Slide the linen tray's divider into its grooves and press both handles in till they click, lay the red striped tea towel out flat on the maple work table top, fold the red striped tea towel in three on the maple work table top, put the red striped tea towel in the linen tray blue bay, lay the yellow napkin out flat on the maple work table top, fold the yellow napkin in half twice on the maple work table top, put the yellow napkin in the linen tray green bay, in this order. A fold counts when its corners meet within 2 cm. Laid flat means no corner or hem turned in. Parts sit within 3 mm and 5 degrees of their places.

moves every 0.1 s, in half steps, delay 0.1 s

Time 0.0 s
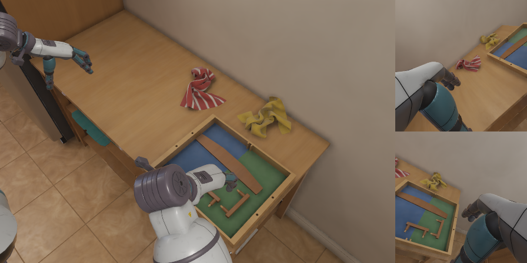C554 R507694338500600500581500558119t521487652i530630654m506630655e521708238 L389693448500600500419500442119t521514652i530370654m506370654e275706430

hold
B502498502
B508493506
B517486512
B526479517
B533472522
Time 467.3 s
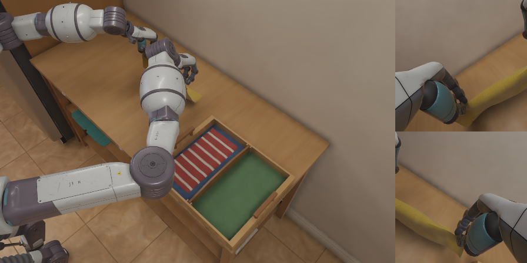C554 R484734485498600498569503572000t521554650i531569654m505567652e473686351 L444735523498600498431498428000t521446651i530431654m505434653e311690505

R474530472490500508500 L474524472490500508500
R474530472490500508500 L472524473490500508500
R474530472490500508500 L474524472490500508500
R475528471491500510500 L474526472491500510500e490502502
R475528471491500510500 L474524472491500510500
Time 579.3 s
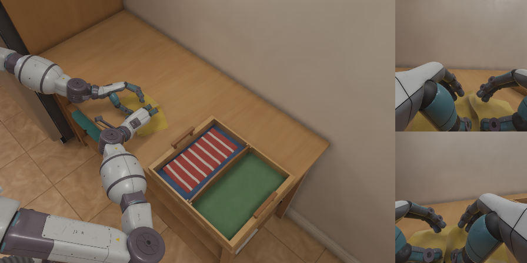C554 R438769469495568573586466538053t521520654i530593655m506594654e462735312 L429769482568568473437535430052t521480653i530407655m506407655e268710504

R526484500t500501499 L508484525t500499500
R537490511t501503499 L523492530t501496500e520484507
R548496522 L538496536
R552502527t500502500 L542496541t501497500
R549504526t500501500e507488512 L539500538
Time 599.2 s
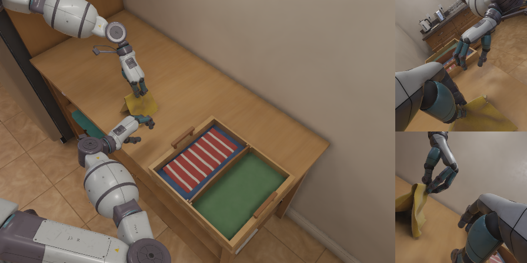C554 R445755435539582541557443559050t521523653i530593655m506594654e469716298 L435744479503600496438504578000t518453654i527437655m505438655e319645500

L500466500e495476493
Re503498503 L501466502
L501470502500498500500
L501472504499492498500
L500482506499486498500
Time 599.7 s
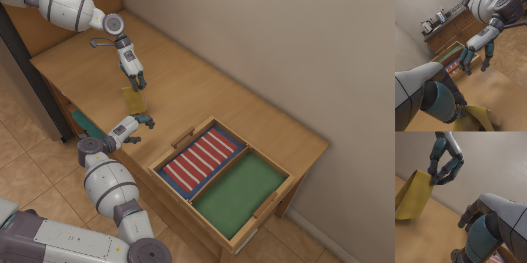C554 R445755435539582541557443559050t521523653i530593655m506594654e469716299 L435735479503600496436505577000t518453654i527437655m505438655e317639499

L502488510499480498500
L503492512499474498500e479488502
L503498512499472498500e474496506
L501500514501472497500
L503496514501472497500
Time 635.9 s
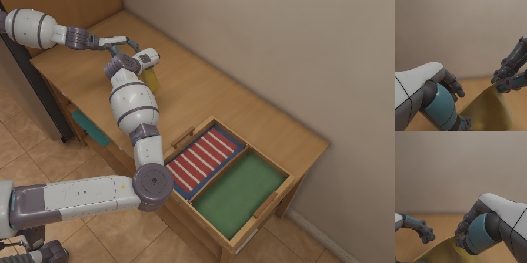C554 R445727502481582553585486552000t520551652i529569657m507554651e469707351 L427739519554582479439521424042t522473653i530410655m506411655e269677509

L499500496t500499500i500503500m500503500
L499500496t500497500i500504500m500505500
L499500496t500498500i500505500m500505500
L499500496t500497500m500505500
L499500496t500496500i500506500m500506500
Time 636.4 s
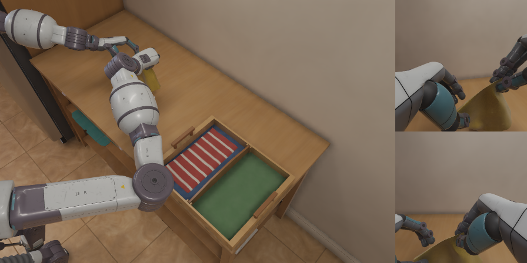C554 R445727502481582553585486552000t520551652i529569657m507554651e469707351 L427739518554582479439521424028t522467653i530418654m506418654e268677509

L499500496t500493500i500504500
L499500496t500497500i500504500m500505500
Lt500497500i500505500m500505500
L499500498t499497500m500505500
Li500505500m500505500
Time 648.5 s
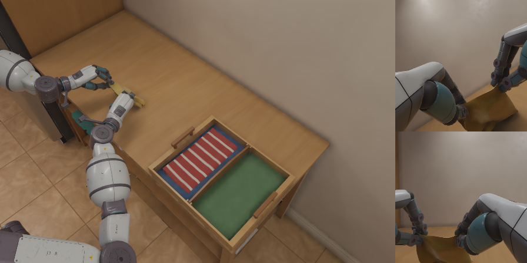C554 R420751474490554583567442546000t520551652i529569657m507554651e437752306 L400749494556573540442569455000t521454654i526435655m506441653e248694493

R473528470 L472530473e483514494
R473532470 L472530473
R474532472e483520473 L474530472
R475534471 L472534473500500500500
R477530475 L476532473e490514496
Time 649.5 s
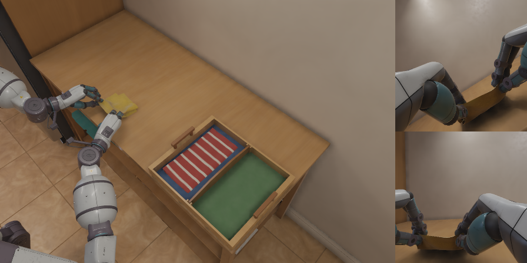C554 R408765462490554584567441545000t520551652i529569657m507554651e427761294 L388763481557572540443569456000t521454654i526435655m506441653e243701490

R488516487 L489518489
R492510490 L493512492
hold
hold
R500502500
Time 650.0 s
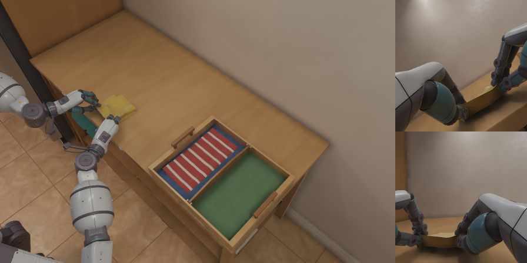C554 R406768459491553584567441545000t520551652i529569657m507554651e425763291 L386766478557572540443569456000t521454654i526435655m506441653e242704489

hold
hold
hold
hold
hold
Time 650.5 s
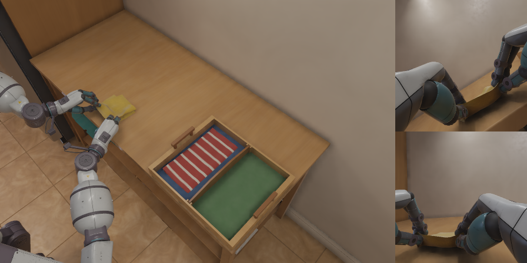C554 R406769459490553584567441545000t520551652i529569657m507554651e425763291 L386766479557572540443569456000t521454654i526435655m506441653e242704489

R503494501 L501496502
R503488503498500501500 L503490503498500501500e501488504
R504478505497500503500 L504480505497500503500
R507472506497500503500e527476515 L506472509497500503500
R507466508495500504500 L508466510495500504500
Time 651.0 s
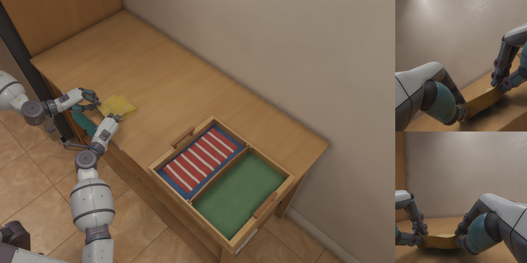C554 R407765460490554583568443546000t520551652i529569657m507554651e428760293 L387763479556573539442568455000t521454654i526435655m506441653e242701490

R508464510495500504500 L509462512495500504500
R512460513493500505500 L512458513493500505500e503466507
R515460516493500505500 L517460515493502505500
R521456520490500506500 L523460519490502506500
R524456523487502505500e543448537 L527462524488502507500
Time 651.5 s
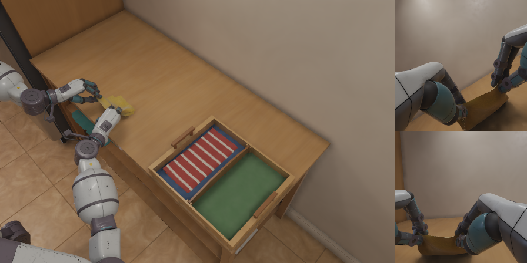C554 R409757463488558581570447548000t520551652i529569657m507554651e434755297 L390755482553577535439563452000t521454654i526435655m506441653e242695491

R528452526485502506500 L530458527485502506500
R530452527483502507500 L532460526483502507500
R530452527483502507500 L532462526483502507500
R529450525483502505500 L532462526483502505500
R529452525479502502500e539434549 L530468527481502501500e516466507
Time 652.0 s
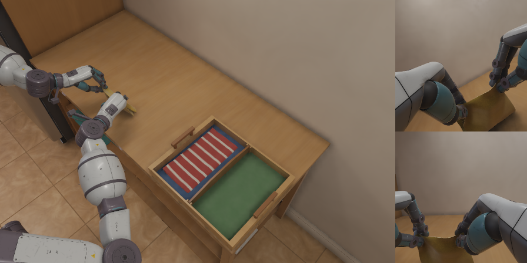C554 R417744469485568572574459554000t520551652i529569657m507554651e445740309 L398745489549585522435552445000t521454654i526435655m506441653e246685493

R530450527478502498500 L532474526478504498500
R529450529478502498500 L535482529477504496500
R529452529477502496500 L536484531477504496500
R528454527477504496500e521432558 L535486527477502496500
R525456524477504496500 L533484523476502494500
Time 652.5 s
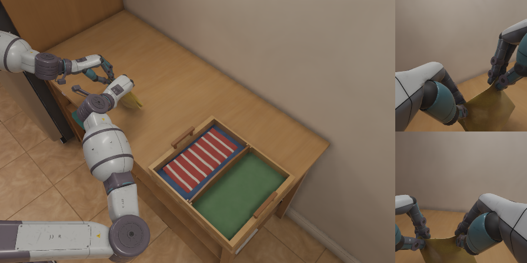C554 R424734475488579560574468559000t520551652i529569657m507554651e451727320 L406740494550586506434543438000t521454654i526435655m506441653e249681494

R522460522479502496500 L529488519480502493500
R516466519480500493500 L525494514482502492500
R516472517482502492500 L519500510482502492500e509500501
R513474516484502491500 L519500510482500492500
R510478515484502491500 L518502508484500491500
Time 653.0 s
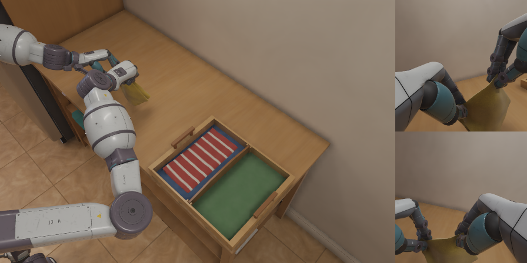C554 R429726480493589545574474562000t520551652i529569657m507554651e454713332 L413738497555583490435535432000t521454654i526435655m506441653e253679495

R510480513484500491500 L519506503486500491500
R506480515486500493500 L517504504485500489500
R505482513488500492500 L514504503487500490500
R503488512488500492500 L511504500487500490500
R502488510490500491500 L508504499489500489500
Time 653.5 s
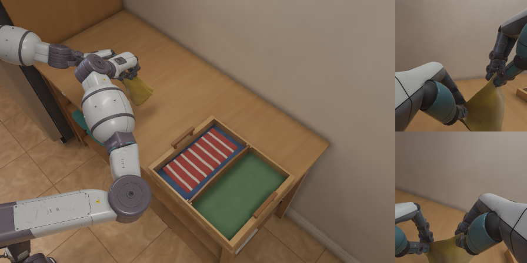C554 R431722483499594534573477565000t520551652i529569657m507554651e454706341 L417739498561576479438531428000t521454654i526435655m506441653e255683495

R500490511490502491500 L508506499489500489500
R499490509490502491500 L507506501490500491500
R499490509493500492500e498476522 L506504500493500492500
R500494504494500496500 L504504500496500495500
hold
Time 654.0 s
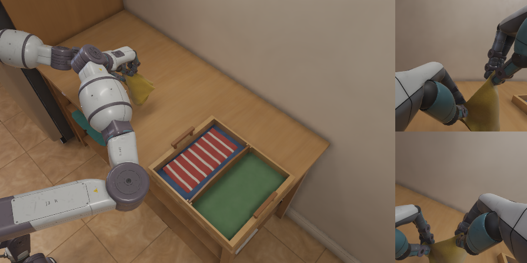C554 R431720485506596527571477566000t520551652i529569657m507554651e453700347 L419740498567570473440529426000t521454653i526435655m506441653e255689494

R500496500
hold
hold
hold
hold
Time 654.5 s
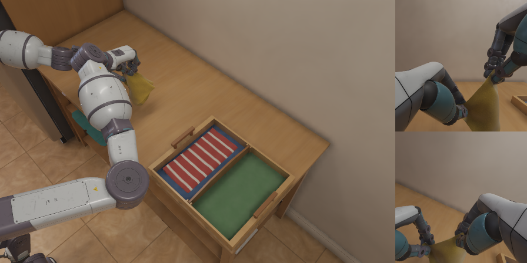C554 R431719485506596526571478566000t520551652i529569657m507554651e453699348 L420740497567569473440529426000t521454653i526435655m506441653e255690494

hold
hold
hold
hold
hold
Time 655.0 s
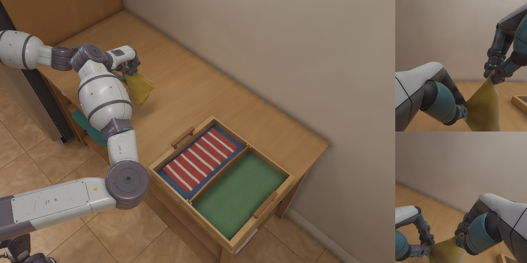C554 R431719485506596526571478566000t520551652i529569657m507554651e453699348 L420740497567569473440529426000t521454653i526435655m506441653e255690494

hold
hold
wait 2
Lt502481493i503514494m500500499
Lt501493498i504502498m500492501
Lt500502500i503491501m500487502
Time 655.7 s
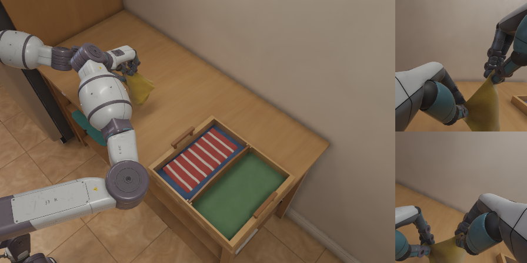C554 R431719485506596526571478566000t520551652i529569657m507554651e453699348 L420740497567569473440529426000t522453653i527434656m506440653e255690494

Lt499504500i502491500m500488502
Lt499506501i501494499
Lt500503500i500499499
hold
Lt500501500m500499500
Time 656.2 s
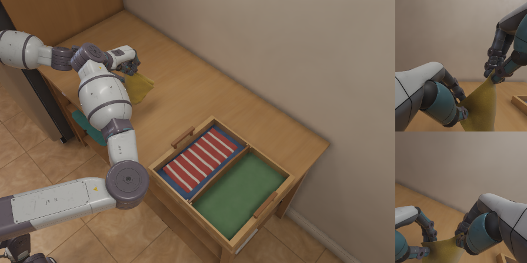C554 R431719485506596526571478566000t520551652i529569657m507554651e453699348 L420740497567569473440529426009t521457653i530426655m506427655e255690494

Lt500504500i500497500m500496500
hold
hold
Lt500501500i500499500
Lt500503500i500497500m500497500
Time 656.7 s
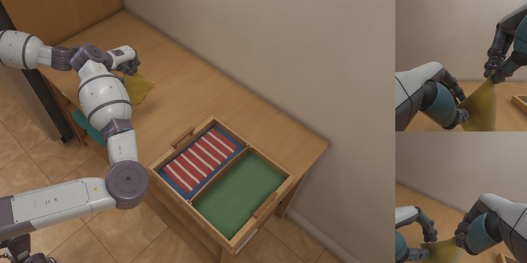C554 R431719485506596526571478566000t520551652i529569657m507554651e453699348 L420740497567569473440529426016t521460653i530424655m506424655e255690494

Lt500504500i500496500m500496500
hold
hold
hold
Lt501501500i500499500
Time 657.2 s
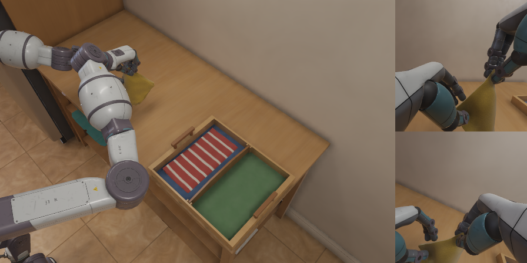C554 R431719485506596526571478566000t520551652i529569657m507554651e453699348 L420740497567569473440529426024t521464653i530420655m506420655e255690494

Lt501504500i500496500m500496500
hold
hold
hold
hold
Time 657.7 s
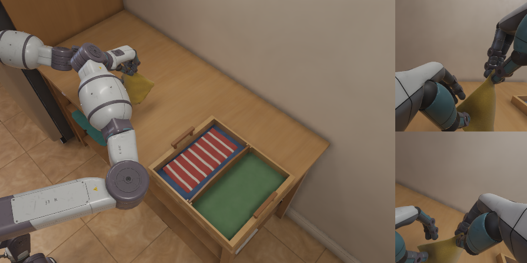C554 R431719485506596526571478566000t520551652i529569657m507554651e453699348 L420740497567569473440529426032t522468653i530416655m505416655e255690494

Lt500501500i500499500
Lt500504500i500496500m500496500
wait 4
Lt500501500i500499500
Lt500504500i500496500m500496500
hold
Lt500504500
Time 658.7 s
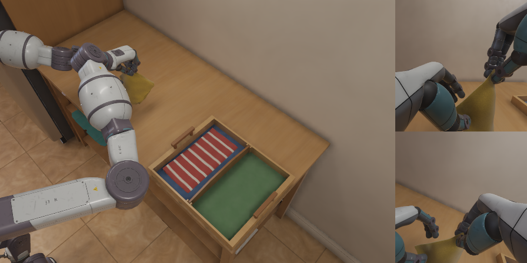C554 R431719485506596526571478566000t520551652i529569657m507554651e453699348 L420740497567569473440529426043t521474653i530410655m505410655e255690494

Lt500502500
hold
Li500499500
Lt500501500m500499500
Li500499500
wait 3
L499502498t500499500i500502500m500502499
L497506497
L493510494
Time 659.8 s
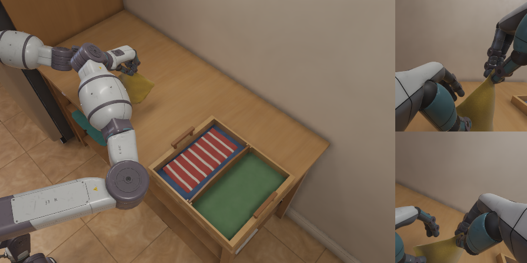C554 R431719485506596526571478566000t520551652i529569657m507554651e453699348 L420740497567569473440529426048t521476653i530408655m505408655e255690494

L491512495t500499500
L491510495e493500499
L494508496
L497504497
L499504498498500501500
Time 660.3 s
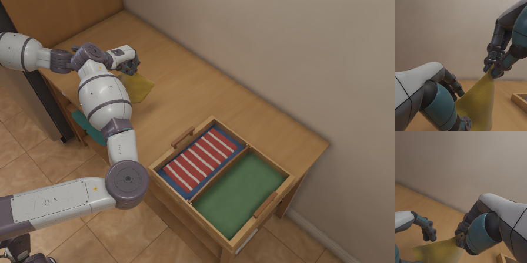C554 R431719485506596526571478566000t520551652i529569657m507554651e453699348 L418742496567569473440529426046t521476653i530409655m505409654e253691494

hold
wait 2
Lt500497500i500503500m500503500
L499498498m501500500
Lt501490499i500507499m500503500
Lt500498500i500501500
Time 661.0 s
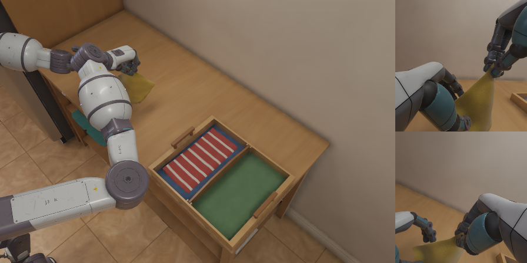C554 R431719485506596526571478566000t520551652i529569657m507554651e453699348 L418742496567569473440529425040t521472653i530413655m506410654e253691494

L498500501t500495499i500504499m500502500
Lt500491498i500507498m500504499
Lt500499500i500502500m500502500
L499498498m500501500
Lt500495499i500503500m500502500
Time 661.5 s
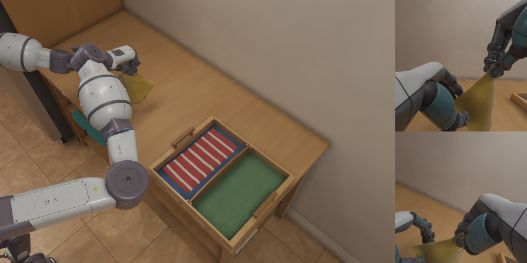C554 R431719485506596526571478566000t520551652i529569657m507554651e453699348 L417742496567569472440529425030t522466652i530417654m506414654e253691494

Lt501485497i500509498m500505499
Lt501486497
Lt499505502i500498501m500500501
Lt499510503m500501501
Lt500502501i500499501
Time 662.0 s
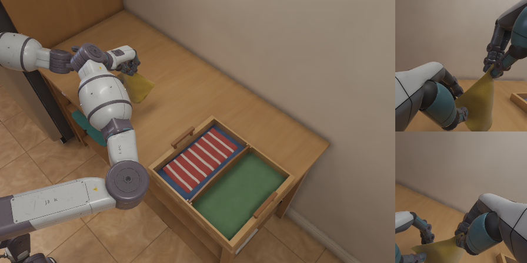C554 R431719485506596526571478566000t520551652i529569657m507554651e453699348 L417742496567569473440529425018t522458651i530423653m506417654e253691494

L499498498t501486497i500509498m500505499
Lt502478493i499515496m500507498
Lt502482494m500507498
Lt501491497
Lt501491497i500507498m500503499
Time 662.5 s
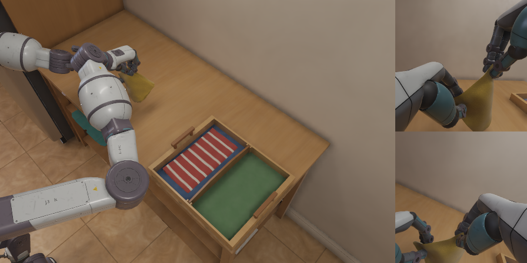C554 R431719485506596526571478566000t520551652i529569657m507554651e453699348 L417742495567569473440529425001t522448649i529429652m506425652e253691494

Lt502490497i500508498m500502500
L497500499t502490496i500509497m500503499
Lt502489496i500510497
Lt501488496i500511497m500503500
L498500501
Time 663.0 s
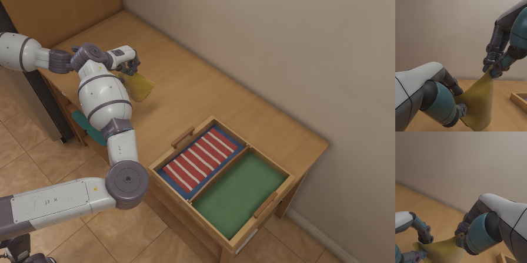C554 R431719485506596526571478566000t520551652i529569657m507554651e453699348 L417742495567569473440529425000t522448650i530429653m506428651e252691494

Li500512496
Lt502486495i499513495m501503499
hold
hold
hold
hold
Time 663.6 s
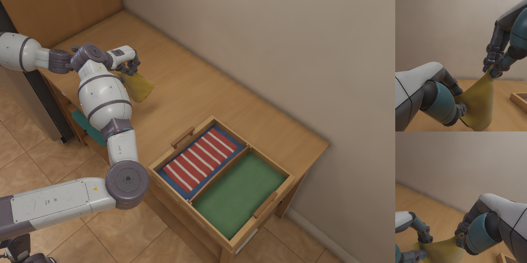C554 R431719485506596526571478566000t520551652i529569657m507554651e453699348 L417742495567569472440529425000t522447650i529429654m506430652e252691494

hold
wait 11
R500502500503500501500 L501498502503500501500
R501504497504500505500 L499498503504500505500
R504508494508500510500 L497496503508500510500
R508510493512500513500 L498494505512500513500
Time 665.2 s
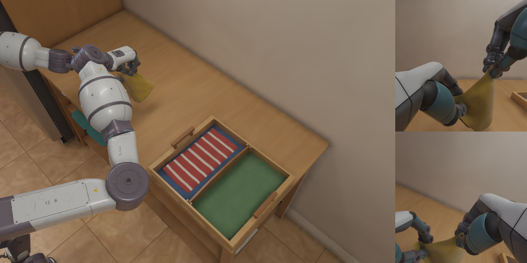C554 R431720485504596528572478566000t520551652i529569657m507554651e453700348 L417742496565571474439529426000t522447650i529429654m506430652e252690494

R507514491514500514500 L496494506515500516500
R505516491515500516500 L495496509515500516500
R504518494515500516500 L495496509515500516500
R505518496515500516500 L495496509516500517500
R504518499517500515500 L494494507516500517500e517452504
